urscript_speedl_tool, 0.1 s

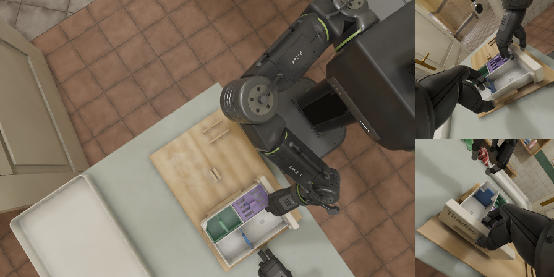R 210 885 -109, 1 100 2, -82 1 -57, 18, tips 12 22 104, 20 53 105, 5 52 104, -9 36 47, -18 35 43. L 176 825 -256, -1 100 0, 67 1 -74, 31, tips 13 -17 104, 20 -61 106, 5 -61 105, -8 -34 55, -18 -33 50. Base. Camera 963, 0 100 9, 100 0 0

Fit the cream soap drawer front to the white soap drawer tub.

speedl(in_tool([-0.001, -0.005, -0.026, 0.00, 0.00, 0.00]), a=5) # right
rq_move(147) # right
set_thumb([0.005, -0.029, 0.000]) # right
set_index([0.000, 0.043, 0.000]) # right
set_middle([0.000, 0.038, 0.005]) # right
set_ring([0.001, -0.006, 0.015]) # right
set_little([0.003, -0.010, 0.015]) # right
speedl(in_tool([0.000, 0.000, 0.000, 0.00, 0.00, 0.00]), a=5) # left
rq_move(157) # left
set_thumb([0.000, 0.000, 0.000]) # left
set_index([0.000, 0.000, 0.000]) # left
set_middle([0.000, 0.000, 0.000]) # left
set_ring([0.000, 0.000, 0.000]) # left
set_little([0.000, 0.000, 0.000]) # left
set_base([0.000, 0.000, 0.00])
